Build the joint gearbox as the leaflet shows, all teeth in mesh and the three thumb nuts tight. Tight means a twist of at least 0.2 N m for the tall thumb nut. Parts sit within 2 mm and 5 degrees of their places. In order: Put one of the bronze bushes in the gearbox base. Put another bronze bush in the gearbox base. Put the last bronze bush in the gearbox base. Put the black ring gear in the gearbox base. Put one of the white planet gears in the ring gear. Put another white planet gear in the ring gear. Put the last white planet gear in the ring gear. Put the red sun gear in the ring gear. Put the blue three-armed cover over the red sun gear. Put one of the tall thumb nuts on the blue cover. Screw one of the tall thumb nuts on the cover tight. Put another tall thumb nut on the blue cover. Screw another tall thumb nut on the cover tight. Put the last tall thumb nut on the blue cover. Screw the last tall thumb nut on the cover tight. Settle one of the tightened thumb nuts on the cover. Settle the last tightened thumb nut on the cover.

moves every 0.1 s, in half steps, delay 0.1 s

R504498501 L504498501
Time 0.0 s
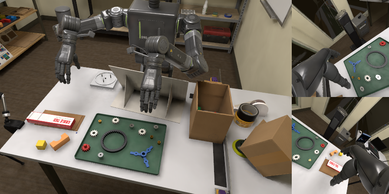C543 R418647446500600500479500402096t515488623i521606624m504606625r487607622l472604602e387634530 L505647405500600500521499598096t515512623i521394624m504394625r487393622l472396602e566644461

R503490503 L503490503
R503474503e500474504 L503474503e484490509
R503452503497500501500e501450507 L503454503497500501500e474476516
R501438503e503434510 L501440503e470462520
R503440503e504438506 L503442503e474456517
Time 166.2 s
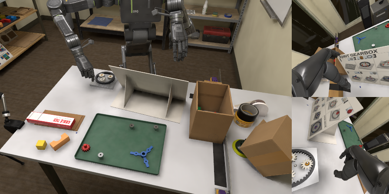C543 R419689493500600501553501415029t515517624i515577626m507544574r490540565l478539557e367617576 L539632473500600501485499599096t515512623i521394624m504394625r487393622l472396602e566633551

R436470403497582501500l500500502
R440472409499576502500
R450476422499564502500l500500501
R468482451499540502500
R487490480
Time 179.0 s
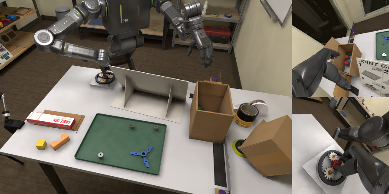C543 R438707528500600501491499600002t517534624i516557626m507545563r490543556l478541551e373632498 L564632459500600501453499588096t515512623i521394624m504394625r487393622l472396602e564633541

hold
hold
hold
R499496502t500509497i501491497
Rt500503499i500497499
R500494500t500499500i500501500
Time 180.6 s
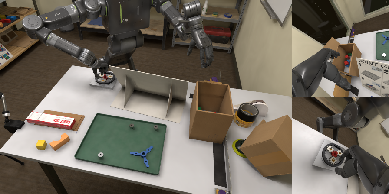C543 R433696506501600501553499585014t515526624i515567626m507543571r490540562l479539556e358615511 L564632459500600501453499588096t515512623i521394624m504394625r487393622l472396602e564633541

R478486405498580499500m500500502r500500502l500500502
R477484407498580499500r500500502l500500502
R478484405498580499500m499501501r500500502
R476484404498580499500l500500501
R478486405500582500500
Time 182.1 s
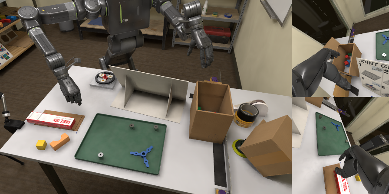C543 R416687437500600500555500416014t515526624i515567626m506543574r490540566l479539559e356612513 L564632459500600501453499588096t515512623i521394624m504394625r487393622l472396602e564633541

R479484403497582501500e537536450
R478484405499582502500e547536443
R480482410499576502500
R483486424499566504500
R491490453499544504500
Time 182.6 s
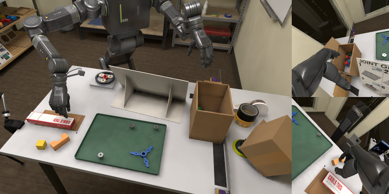C543 R410684414501600500493500400014t515526624i515567626m506543574r490540566l479539559e366620501 L564632459500600501453499588096t515512623i521394624m504394625r487393622l472396602e564633541

R497494481
hold
hold
hold
B501501504
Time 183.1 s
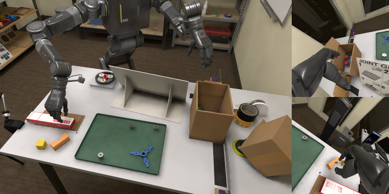C543 R409683410500600500480499402014t515526624i515567626m506543574r490540566l479539559e369621499 L564632459500600501453499588096t515512623i521394624m504394625r487393622l472396602e564633541

B503504514
B507508529
B511512545
B513515557
B515518566
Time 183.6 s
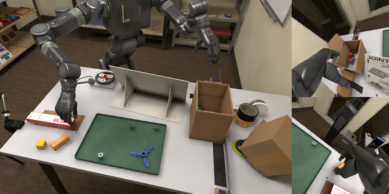C543 R431683404500600499489499401014t515526624i515567626m506543574r490540566l479539559e386621485 L581632468500600501445499583096t515512623i521394624m504394625r487393622l472396602e575633551

B517520572
B517520575
B516519573
B515518566
B513515557
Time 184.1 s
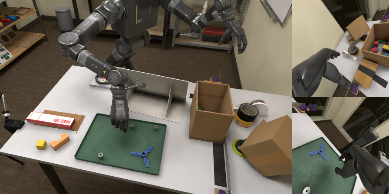C543 R493683397499600499515500401014t515526624i515567626m506543574r490540566l479539559e428621465 L621632497499600500425499566096t515512623i521394624m504394625r487393622l472396602e594633577

B510512545
B507508531
B504504515
hold
hold
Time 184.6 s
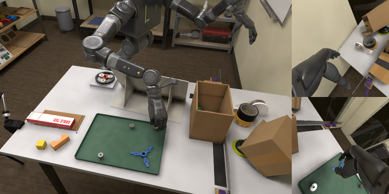C543 R522683400499600499527499404014t515526624i515567626m506543574r490540566l479539559e445621460 L637632515499600500418499557096t515512623i521394624m504394625r487393622l472396602e599633587

hold
hold
hold
R490506494500490500500t500497500i500504499 L501498503
R473518481500478500500t500494500i500506499
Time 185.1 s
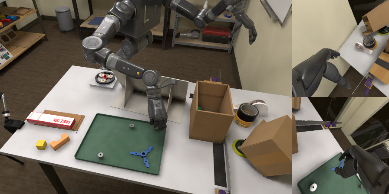C543 R521683399499600499527499404014t515526624i515568626m506543574r490540566l479539559e444621460 L637632514499600500418499557096t515512623i521394624m504394625r487393622l472396602e599633587

R453534462500462500500
R441544453500452500500
R440546450500450500500 L499498504
R446544452500452500500
R453540455498456499500
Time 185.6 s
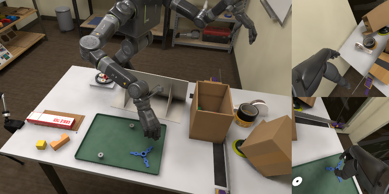C543 R510692389499600500557501418023t515520624i515573625m506543574r490540566l479539559e441622461 L636632514499600500418499557096t515512623i521394624m504394625r487393622l472396602e599633587

R462546465498464499500
R473550476498472499500
R485546490498482499500
R493530497
R497516501
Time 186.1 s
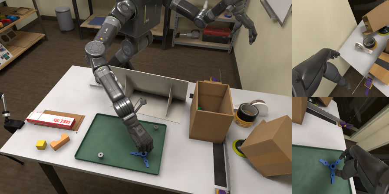C543 R503704382500600500575500434023t515520624i515573625m506543574r490540566l479539559e447629461 L636632514499600500418499557096t515512623i521394624m504394625r487393622l472396602e599633587

R499508504
hold
hold
hold
R500508504500498500500
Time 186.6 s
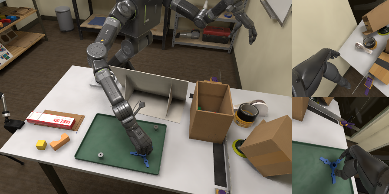C543 R502706382500600499575500434023t515520624i515573625m506543574r490540566l479539559e447630461 L636632514499600500418499557096t515512623i521394624m504394625r487393622l472396602e599633587

R502520505
R502530505
R502532505
R500528504
R500522504500500500500
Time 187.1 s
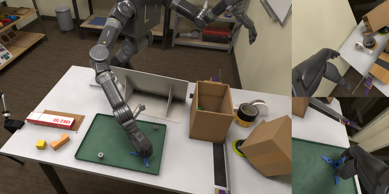C543 R503713383500600499576500435023t515520624i515573625m506543574r490540566l479539559e451635461 L636632514499600500418499557096t515512623i521394624m504394625r487393622l472396602e599633587

R499514502
R499508504
R499502504
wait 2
Rt500506500i500496500
hold
